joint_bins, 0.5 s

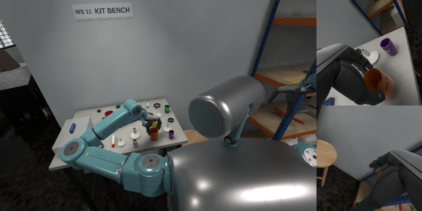R joints 134 89 -62 125 -81 102 -143, 415 -386 223, 0 0 -100, 100 0 0, 96, tips 15 -12 123, 21 106 124, 4 106 125. L joints 95 72 -62 126 93 -68 4, 493 228 64, 0 0 -100, -64 77 0, 51, tips 15 -13 124, 21 -80 126, 4 -78 125. Torso joints 108. Base. Camera -119 222 616, 84 -3 -53, -7 -100 -4

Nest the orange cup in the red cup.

128 128 128 128 128 128 128 255 128 128 128 128 128 128 128 128 128 128 128 128 128 128 128 128 85 128 122 127 128 132 127 128 130 127 128 128 128 128
